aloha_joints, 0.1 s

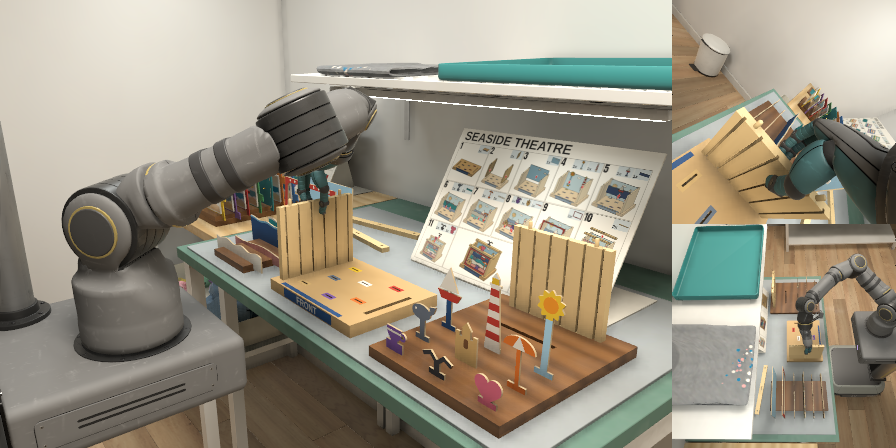R joints 49 65 89 98 -36 61 -56, 456 161 155, 2 2 -100, -7 100 1, 24, tips 10 18 104, 17 55 105, 4 55 105. Torso joints 519. Base. Camera -119 -738 445, 55 79 -29, 82 -58 -2
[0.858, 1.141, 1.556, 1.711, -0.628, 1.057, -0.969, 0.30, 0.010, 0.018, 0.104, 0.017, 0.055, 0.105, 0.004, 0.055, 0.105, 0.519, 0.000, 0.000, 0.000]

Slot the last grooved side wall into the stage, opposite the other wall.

[0.858, 1.141, 1.557, 1.711, -0.628, 1.057, -0.969, 0.23, 0.011, 0.023, 0.104, 0.018, 0.053, 0.105, 0.004, 0.054, 0.105, 0.519, 0.000, 0.000, 0.000]
